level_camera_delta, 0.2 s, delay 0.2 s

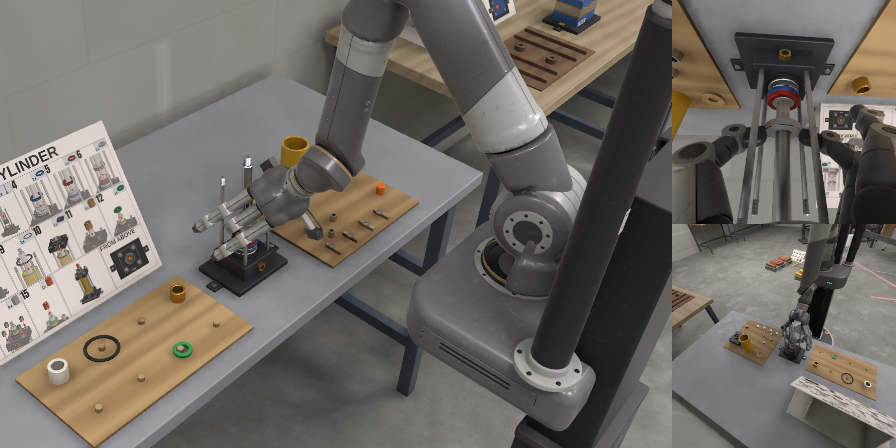R -75 981 1253, -52 77 37, -61 -3 -79, 38, tips 0 -33 158, 30 94 176, 0 28 160, -30 95 176. Base. Camera 1101, 6 62 79, 100 -10 0

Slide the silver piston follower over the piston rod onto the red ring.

R500531500503500503485t500506498i500500500m500491496r500500499
